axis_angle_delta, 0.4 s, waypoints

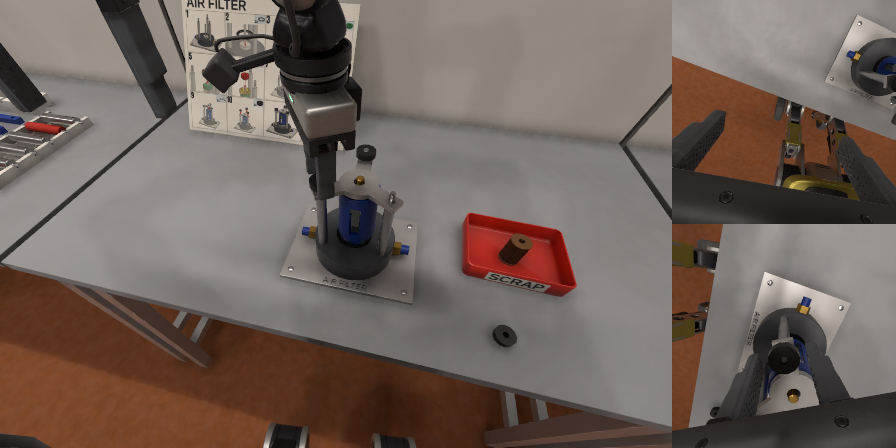R 395 52 185, 0 0 -100, 92 40 0, 42. L 331 230 314, 0 0 -100, 0 -100 0, 110. Base. Head 5 50. Camera 117 7 427, 64 6 -77, 9 -100 0

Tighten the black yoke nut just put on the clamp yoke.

right position: 0.0 0.0 0.0; rotation: 0.00 0.00 1.00 28.8
left position: 0.0 0.0 0.0
base: 0.0 0.0 0.0
head: 0.0 -0.1
